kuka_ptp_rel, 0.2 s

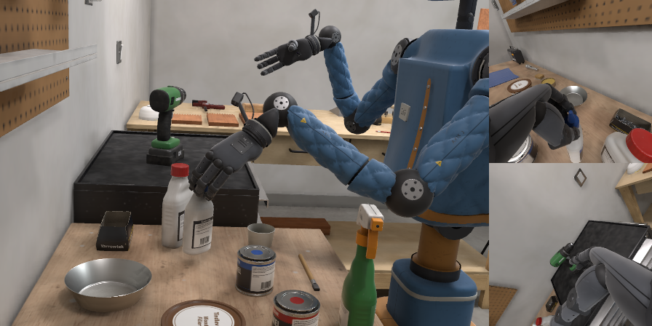R joints 12 41 39 136 72 -90 105, 420 -367 410, 56 81 -18, 70 -58 -43, 96, tips 17 -13 122, 29 106 124, 6 107 125, -18 107 121. L joints 40 13 -27 92 -8 -89 92, 645 213 171, 46 -26 -85, -50 -87 0, 21, tips 16 -27 123, 25 -64 125, 6 -65 125, -14 -57 121. Torso joints 467. Camera 688 1230 479, -12 -96 -25, -99 11 7

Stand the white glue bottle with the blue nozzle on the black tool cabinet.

L: PTP_REL {A1 3.02, A2 -0.24, A3 0.45, A4 3.56, A5 2.01, A6 -5.38, A7 -2.90}
L: GRIP(6.0)
